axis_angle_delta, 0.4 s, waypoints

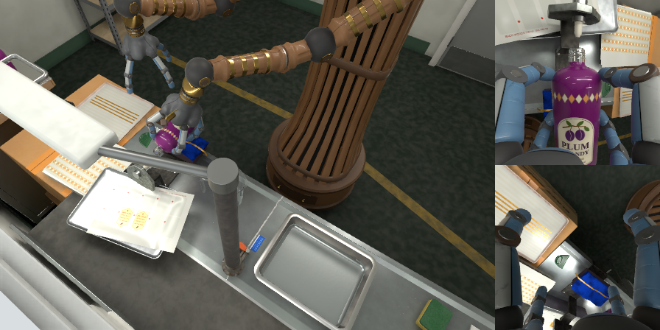R 583 -591 999, 0 0 -100, 0 100 0, 195, tips 0 -110 179, 109 0 179, 0 109 179, -109 0 179. L 764 -325 988, 32 -31 -89, 70 -56 45, 106, tips 0 60 178, 62 -2 178, 3 -66 179, -63 1 178. Camera 1185 262 1850, -45 -29 -84, -55 83 1

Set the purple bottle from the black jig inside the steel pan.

right position: 0.0 0.0 0.0; rotation: -0.77 -0.64 0.08 0.1; thumb: 0.0 0.0 0.0; ring: 0.0 0.0 0.0
left position: -0.1 0.3 0.9; rotation: 0.30 0.95 0.02 0.6; gripper: 9.2; thumb: 0.0 -1.8 -0.5; index: -3.1 1.1 -0.9; middle: -1.0 2.9 -0.7; ring: 2.9 -0.9 -0.8
